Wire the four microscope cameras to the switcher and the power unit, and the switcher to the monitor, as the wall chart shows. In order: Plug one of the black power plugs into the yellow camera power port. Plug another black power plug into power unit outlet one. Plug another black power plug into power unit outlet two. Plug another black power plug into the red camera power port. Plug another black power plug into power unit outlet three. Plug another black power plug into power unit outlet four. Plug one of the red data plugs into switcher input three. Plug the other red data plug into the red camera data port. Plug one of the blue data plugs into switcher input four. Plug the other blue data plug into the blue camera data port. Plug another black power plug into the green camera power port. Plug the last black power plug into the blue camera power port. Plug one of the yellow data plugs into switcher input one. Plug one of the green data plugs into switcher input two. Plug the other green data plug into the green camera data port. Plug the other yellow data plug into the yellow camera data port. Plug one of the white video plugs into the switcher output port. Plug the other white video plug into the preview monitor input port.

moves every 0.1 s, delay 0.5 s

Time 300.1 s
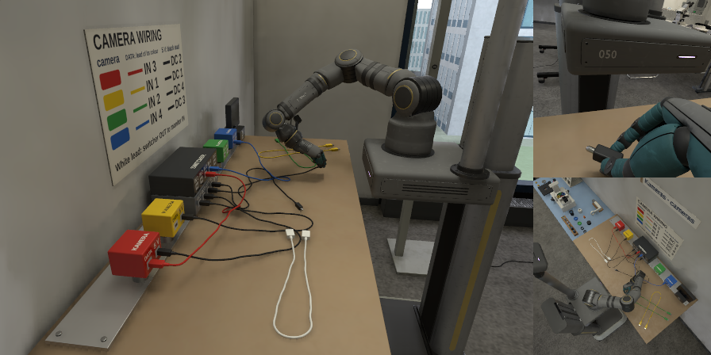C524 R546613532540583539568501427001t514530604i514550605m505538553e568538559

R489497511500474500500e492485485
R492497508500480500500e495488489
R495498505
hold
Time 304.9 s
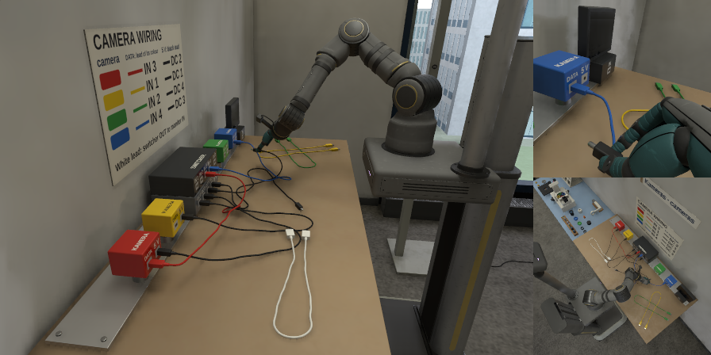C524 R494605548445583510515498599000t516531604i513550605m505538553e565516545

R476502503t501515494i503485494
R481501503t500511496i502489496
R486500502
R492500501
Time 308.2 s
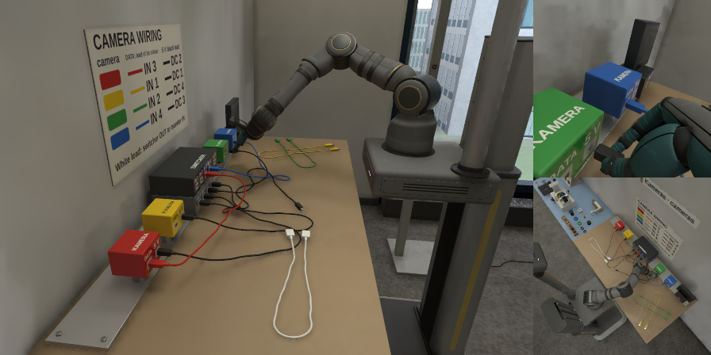C524 R474607551448585509508494600000t514531604i513550605m505538553e557525542

R492502499500507500500
R491501499
R491501500
R491501500
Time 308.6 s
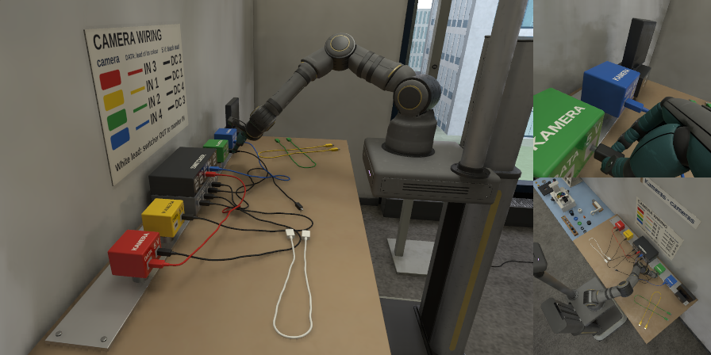C524 R473607550449585511512494599000t514532604i513550605m505538553e556526541

R490501501
hold
hold
hold
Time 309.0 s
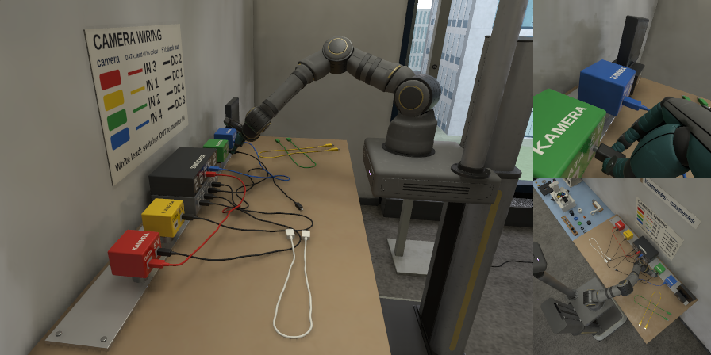C524 R473607550450585514518494598000t512532604i513550605m505538553e554528540

Rt507524489
hold
hold
R496501500500497500500
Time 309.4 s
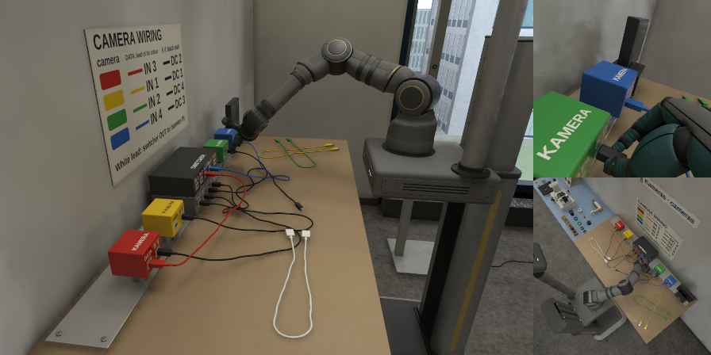C524 R471607550450585515519494598000t511532604i513550606m505538553e553529539

R498501500500495500500
R500501501500493500500
R501500501500493501500
R502500501499493500500
R502500501499494500500
R502500501500494500500
R502500501t505522490i505476488
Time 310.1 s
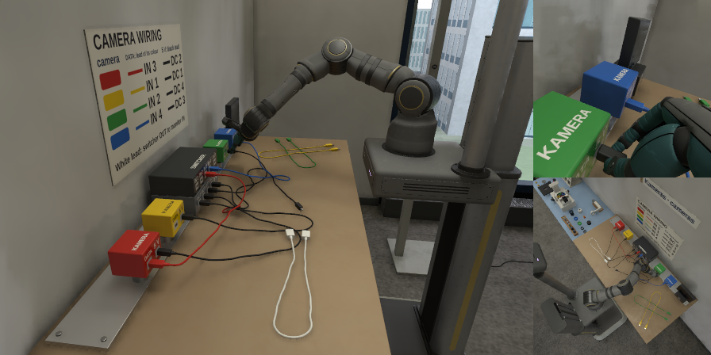C524 R472607550450585514516494598000t512532604i513550606m505538553e554528540

R502499501500497500500t503514495i502483493
Rt502510496i502487495
hold
Rt502513495i503486495
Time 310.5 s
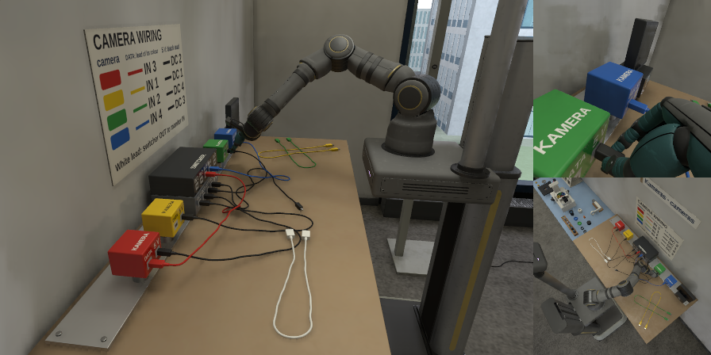C524 R472607551449585510510494599000t514532604i513550606m505538553e556526542

Rt502517494i503484494
Rt502519493i503481492
Rt501515495i502485494
Rt500505498i499494498
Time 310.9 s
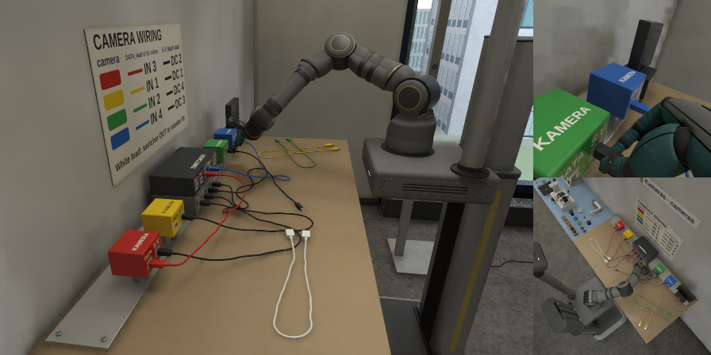C524 R472607551448585508506494600001t515530605i513550605m505538553e557525542

Rt499499500i498500500
Rt499498500i499501500
Rt500498500i499502500
Rt500498500i499502500
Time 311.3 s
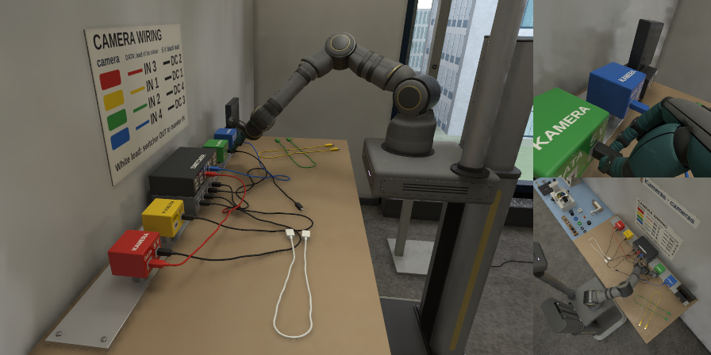C524 R473607551448585508506494600000t516531605i517550606m505538553e557525542

Rt499494499i499505499m500500501
R500500500t498494500m500499504
Rt498495500m500498506
Ri499502500m500499506
Rt498499500m500500505
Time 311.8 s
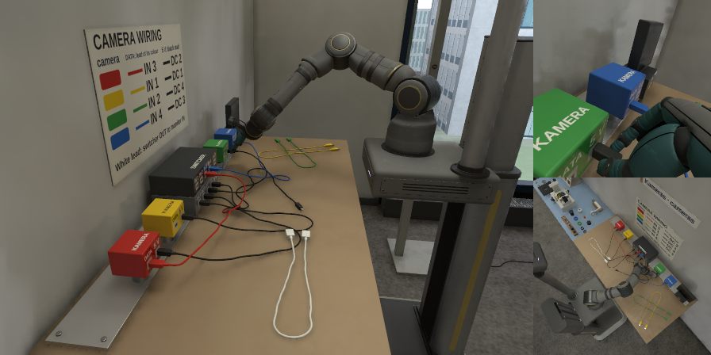C524 R473607551448585508506494600005t516528605i514552606m505538553e557525542

Rm500500502
Rm500500502
Rm500500502
hold
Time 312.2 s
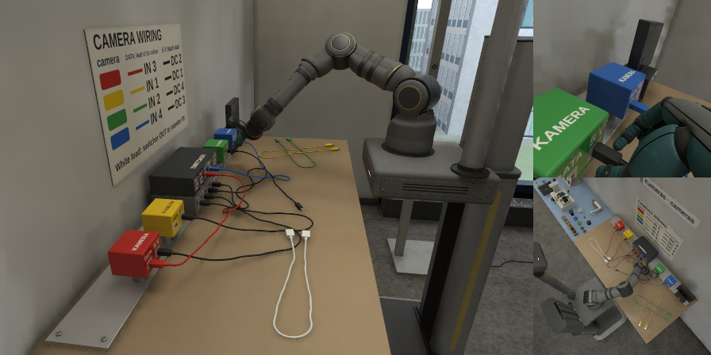C524 R473607551448585508506494600012t514522605i513557605m505536558e557525542

hold
R506494500t500497500i500503500
R513488499500501500500
R523482500500505501500t500497500e514483505
R529481502500510501500
R533484505499516502500
R534489507499521502500
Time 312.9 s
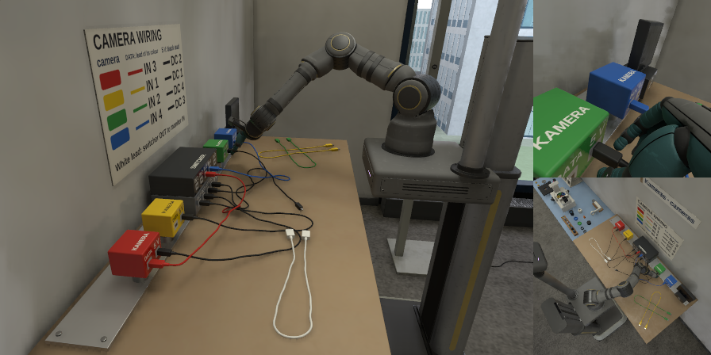C524 R473607551448585508506494600013t513522605i513557605m506536562e557525542

R534492507499525502500
R534494508499527502500
R535495509499528502500
R535495509498528502500
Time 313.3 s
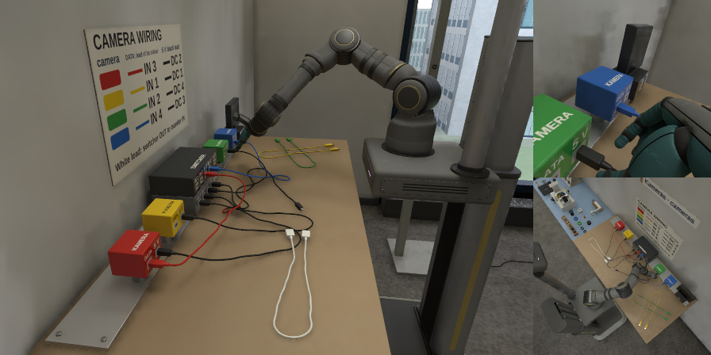C524 R479602551448585511512495599017t512519605i513560605m506536562e561520543

R534495509498528502500
R534494509499528502500
R533494509499527502500e505499505
R534495508499527502500
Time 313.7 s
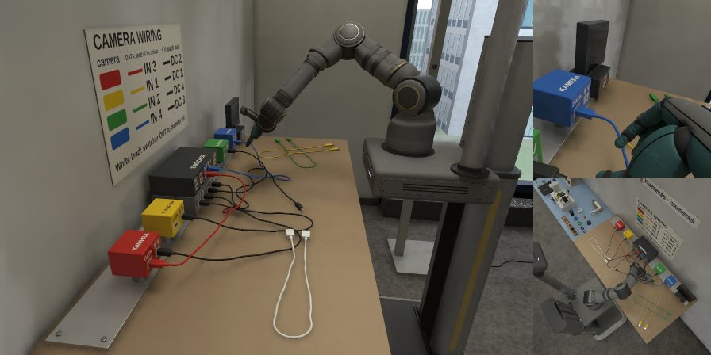C524 R490599553450584522536497593017t512519605i513560605m506536562e563517543

R534496503499527502500
R535498496499528501500
R536499488500528500500
R538500483500528499500
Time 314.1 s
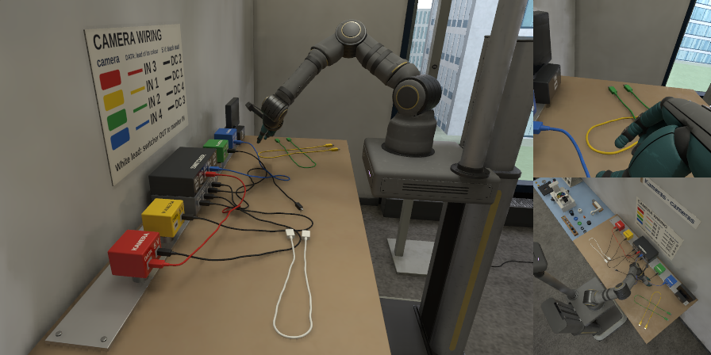C524 R501598556456583535561499579017t512518605i513560605m506536562e564516543

R538501481500527499500
R538502480500527500500
R538502480500527500500e501503504
R538502481500528500500
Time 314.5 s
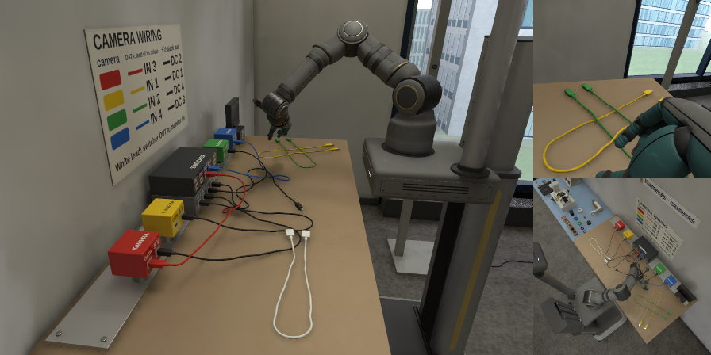C524 R512597557466582545581502558017t512518605i513560605m506536562e565516544

R538502481499528499500
R537502482499528499500
R537501482500528499500
R536501481500528500500
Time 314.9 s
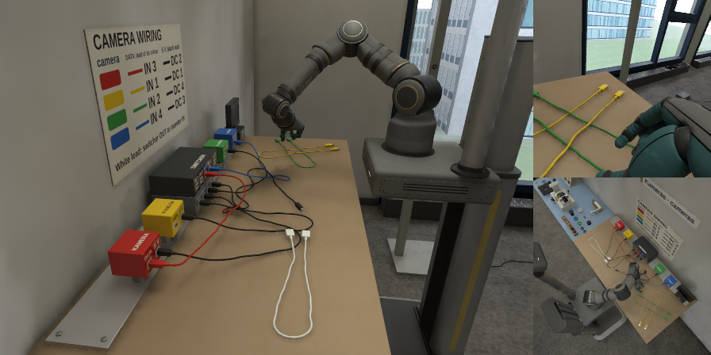C524 R524597551480582553594502533017t512518605i513560605m506536562e565516544

R533501479500528500500
R528502475499527500500e505502506
R521503471499527500500e502505505
R516503468499527499500e499507504
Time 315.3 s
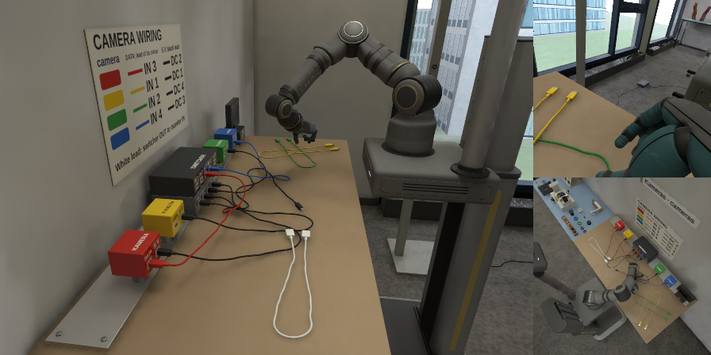C524 R535598546494583556600502508017t512518605i513560605m506536562e566516546

R513502466500528499500e498506503
R511502467500526499500
R507502475500520500500
R504501486
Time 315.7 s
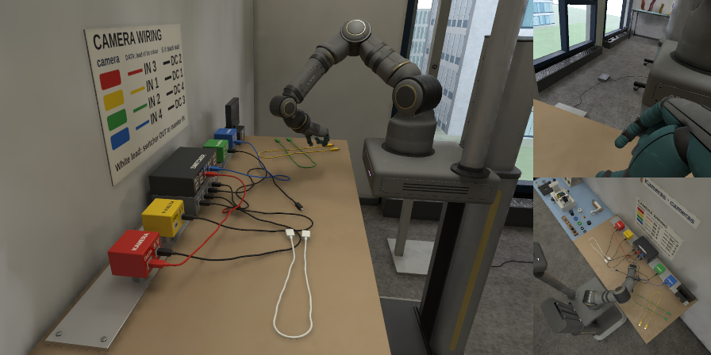C524 R547598538512583555597502476017t512518605i513560605m506536562e568516547

hold
hold
hold
R500500500
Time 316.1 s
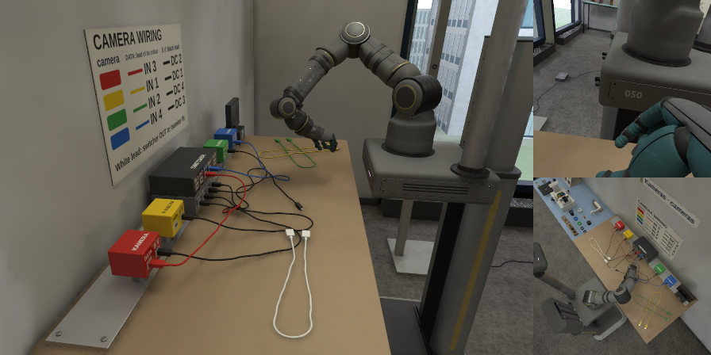C524 R552599527527582550587502450017t512518605i513560605m506536562e567517548

R501500499500501500500
R504501490499508500500
R507503480499516500500
R509504471499522500500
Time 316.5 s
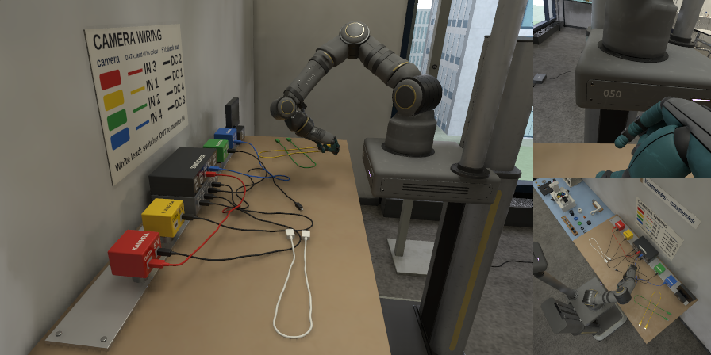C524 R552599525530583548583502444017t512518605i513560605m506536562e568517548

R511504467500525499500e504503506
R511503466500527499500e508508513
R512503466500527500500e512515520
R511503466500528500500e516520525
R511503467499528500500e518524527
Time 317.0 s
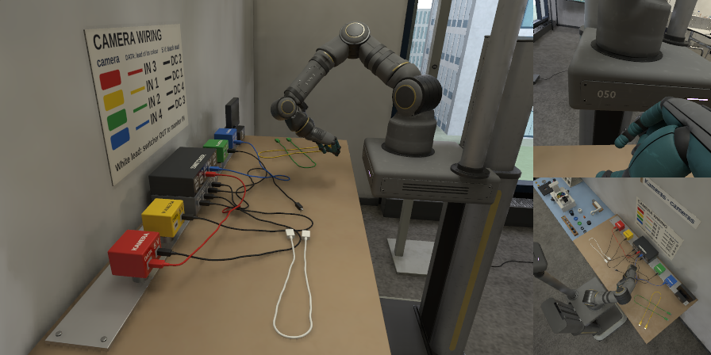C524 R553600522533583545579502439017t512518605i513560605m506536562e568518549

R506503468499528500500e518528527
R500503471499527500500e518531525
R492504473499527500500e515531521
R487505476499527500500e513531518
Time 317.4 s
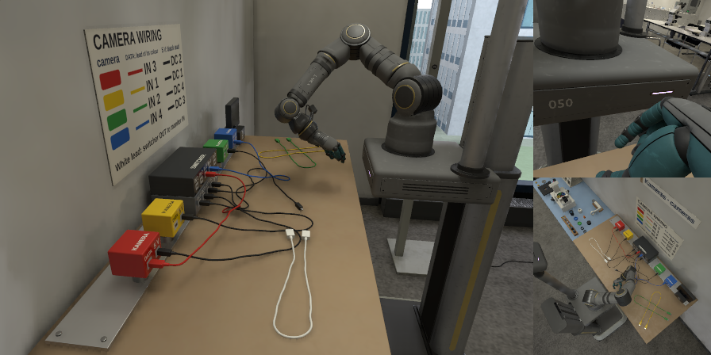C524 R557601510545582534557502418017t512518605i513560605m506536562e570521553

R484506477499528500500e512527515
R483506478500528500500e510520511
R482507477500528500500e509516508
R482506477500527500500e510517508
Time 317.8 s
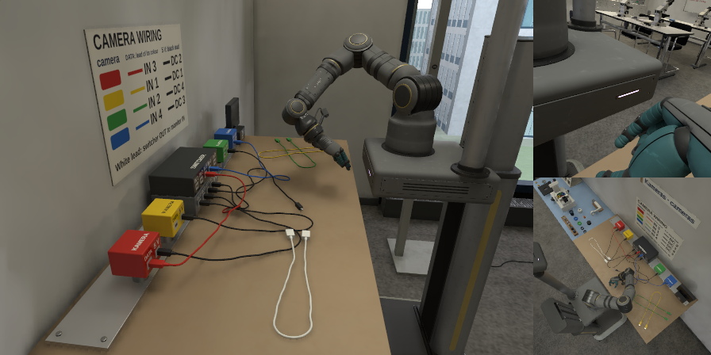C524 R559602501552583521535502406017t512518605i513560605m506536562e574527559

R482506477499527500500e509515507
R482505477499527500500e509509506
R483505477500528500500e506502503
R483506478500528501500
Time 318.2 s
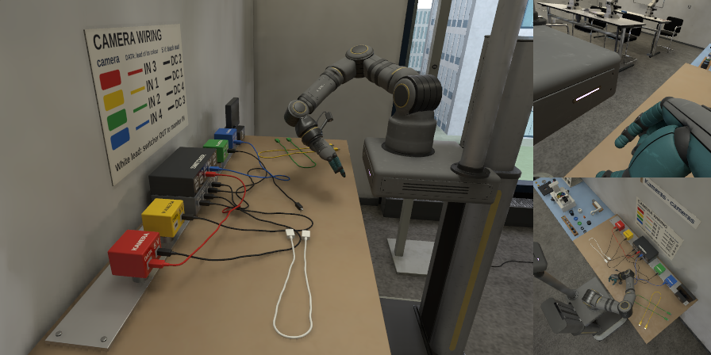C524 R554604492556583503503501400017t512518605i513560605m506536562e579536565

R482507480500528501500
R480508484500527501500
R477510490500527500500
R474511496499527500500
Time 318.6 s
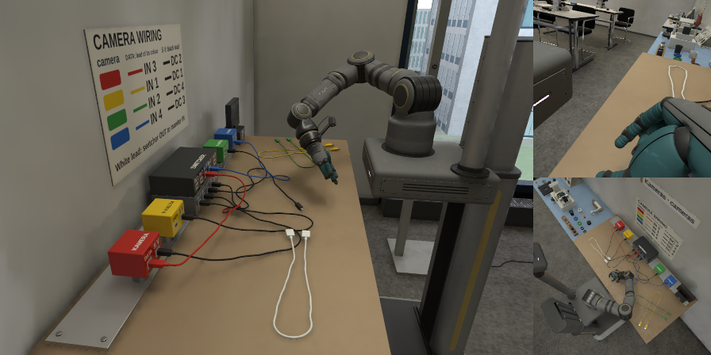C524 R548606484555582487475501403017t512518605i513560605m506536562e581540566

R472512500499528500500
R471511502500528501500
R471511503500528501500
R471511503500527501500
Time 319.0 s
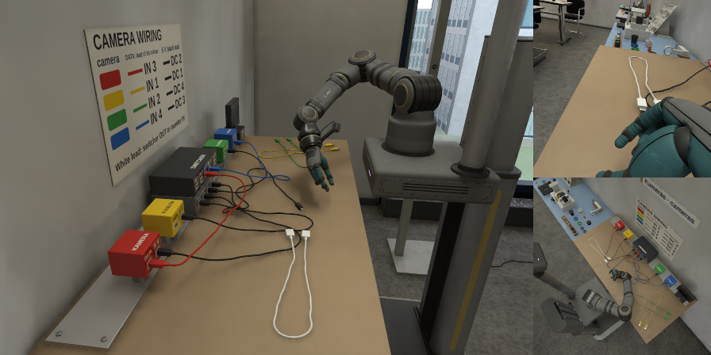C524 R542608478549583472448502414017t512518605i513560605m506536562e581538566

R473510503500525500500
R476509502500522500500
R482507502500517500500
R487505501500513501500
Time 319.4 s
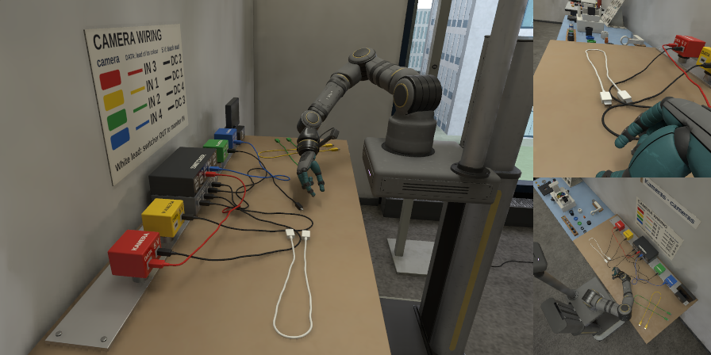C524 R534611477540582460428501430017t512518605i513560605m506536562e581537566

R492503501
hold
hold
hold
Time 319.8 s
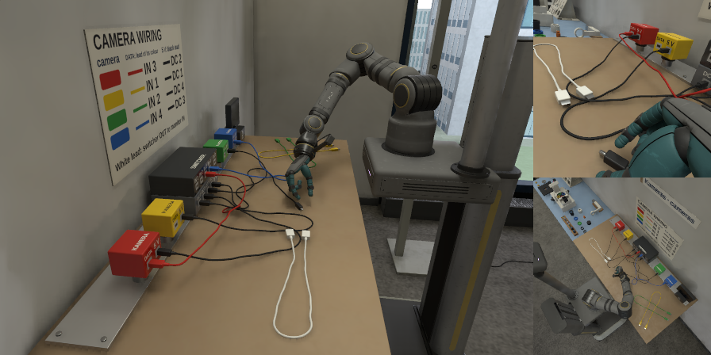C524 R524615478527582450411502454017t512518605i513560605m506536562e577532563

hold
R500504499500501499500
R500508498500502499500
R500512497
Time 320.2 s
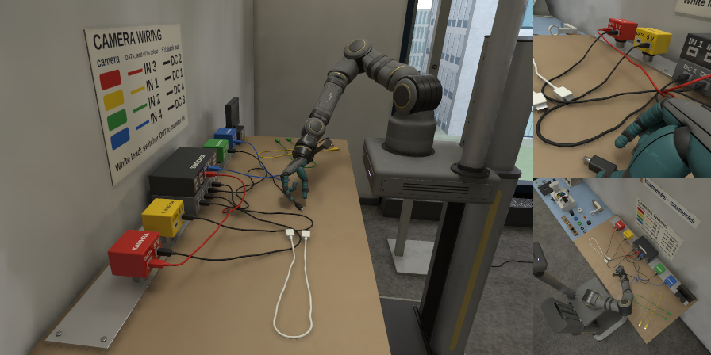C524 R522616478522582448408501462017t512518605i513560605m506536562e576530561

R501512498
R500511499
R500508499
R500506499
hold
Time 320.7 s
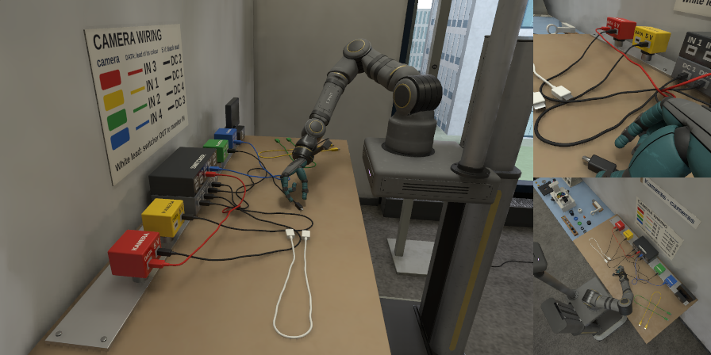C524 R522617478522582448407501463017t512518605i513560605m506536562e574531561

hold
R500501500
hold
hold
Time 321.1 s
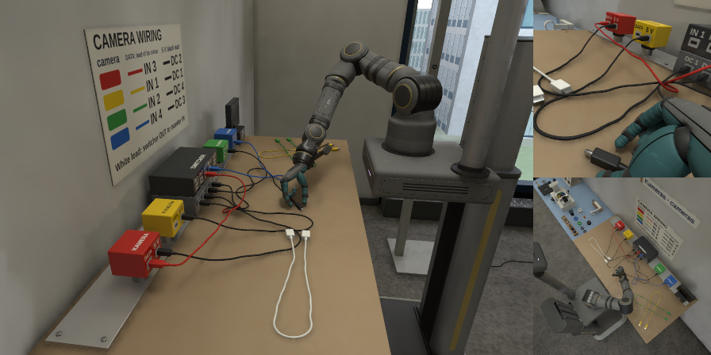C524 R522621477522582448407502464017t512518605i513560605m506536562e573533560

Rt500506500i500496500
hold
Ri500495500
Rt499505500i500495500
Rt499504500i500495500
Rt499504500i500495500
Rt499505500i500494500
Rt499505500i500494500
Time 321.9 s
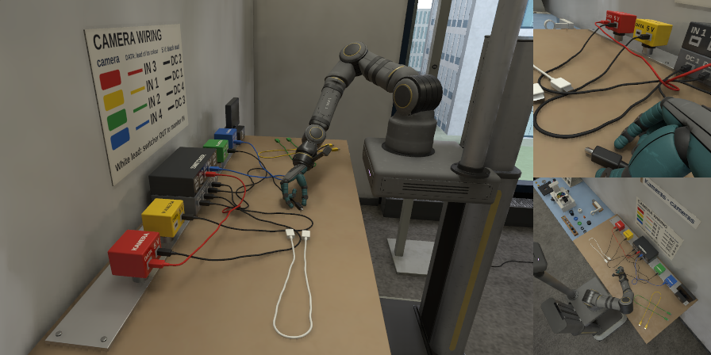C524 R522621477522582448407502464012t514523605i513558605m506536562e573533560

Rt499505500i500493500
Rt499502499i500496499
Rt500510496i502489496m500500499
Rt501519492i503481491m500500497
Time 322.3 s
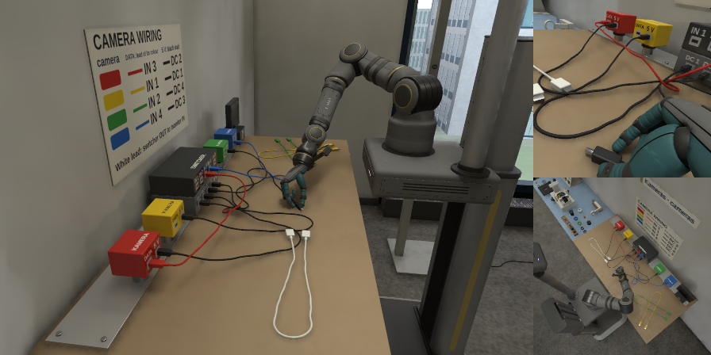C524 R522621477522582448407501464006t514527605i513553606m506536562e573533560

Rt502525489i504476488
R500498501m500500497
R500493503501499500500m500500497
R501489504501495500500
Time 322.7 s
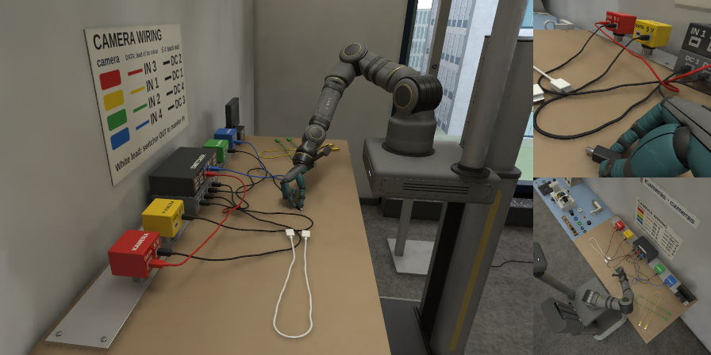C524 R522621477522582447407501464002t513529605i513550607m506536562e573533560

R504487506500489500500t502517493i502483493m500500497
R507490507500483500500t502511496i500490496
R509493508500478500500i498489496m500500497
R510495508500475500500t505510497
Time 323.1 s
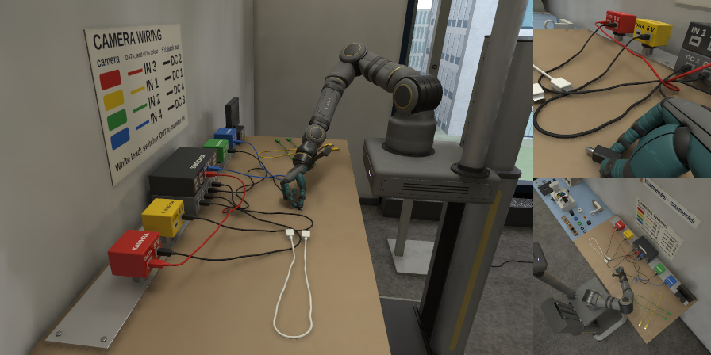C524 R522621477522582448407502464000t513530604i515549605m506537559e573532560

R511496508500473500500m500500498
R511497508500473500500
R512497508500473500500
R512497508500473500500t501511496i502489496m500501499
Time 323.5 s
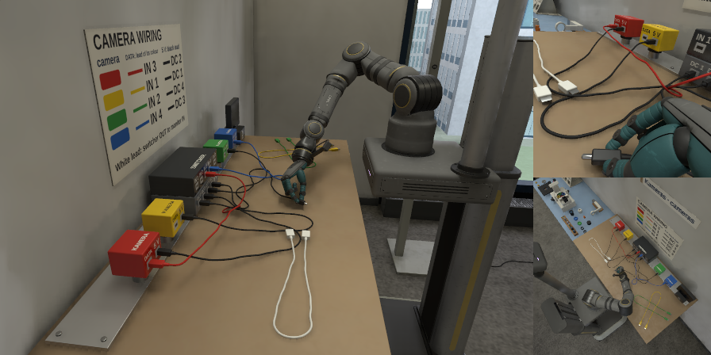C524 R523618479527583451411502454000t511531604i517549606m506537556e577535564

R512498509500473499500
R511498511500472499500
R510499514500472499500
R509498516500473500500
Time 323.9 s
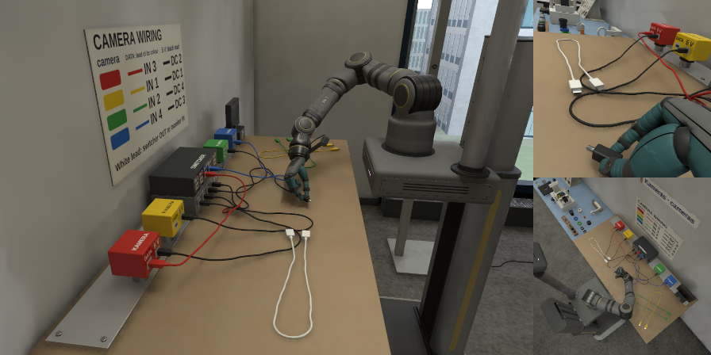C524 R527617481538583459425502434001t515530604i513549606m506537554e579541566

R509498518500473500500t500512496i502488496
R510498518500473500500t500515495i503485494
R510499518500473499500t500511496i502489496
R510499518500473499500t499511497
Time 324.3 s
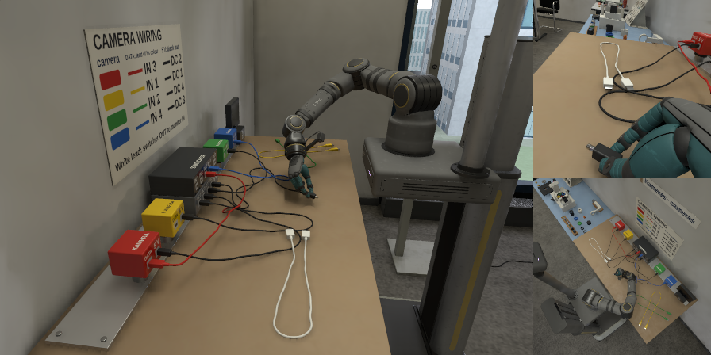C524 R532616484549583473450502413001t515530604i513549606m506538553e576547565

R510498519500473499500
R510498519500473500500
R509498520500473500500t501513495i502488495
R507499521500472500500t501515494i502485494
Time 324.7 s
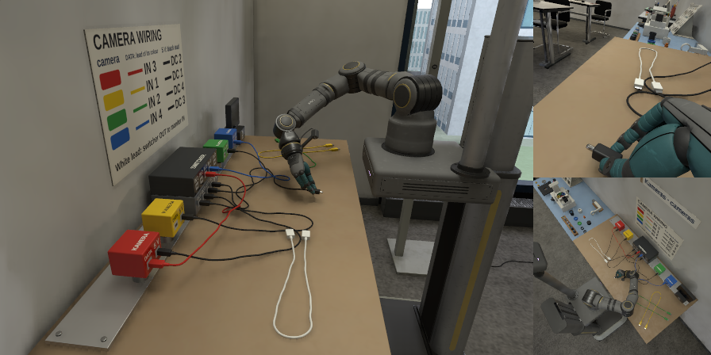C524 R535616490555583488477502403001t515530604i514549606m506538553e572548563

R505499522500472499500t501513495i501487495
R504499523500472499500t501511496i501489496
R503498524501473499500t501513495i502486495
R504499524501473500500t501516494i503484494e491499492
